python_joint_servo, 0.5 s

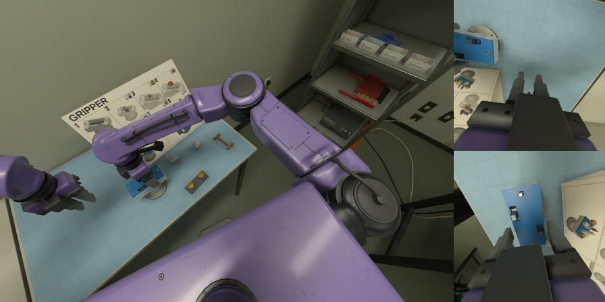R joints 97 -5 76 81 -53 -92 5, 418 132 92, 0 0 -100, 96 29 0, 72. L joints 124 81 57 129 61 105 30, 390 305 146, 0 0 -100, -29 96 0, 24. Torso joints 731. Camera 110 -29 628, 45 -22 -87, -44 -90 0
right.servo_j([1.692, -0.091, 1.330, 1.409, -0.933, -1.601, 0.079])
right.gripper.move(0.072)
left.servo_j([2.158, 1.406, 0.994, 2.250, 1.067, 1.833, 0.531])
left.gripper.move(0.024)
torso.move(0.731)

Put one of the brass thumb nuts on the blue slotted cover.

right.servo_j([1.806, 0.066, 1.310, 1.511, -0.839, -1.604, 0.277])
right.gripper.move(0.034)
left.servo_j([2.006, 1.097, 1.113, 2.320, 1.164, 1.668, 1.229])
left.gripper.move(0.040)
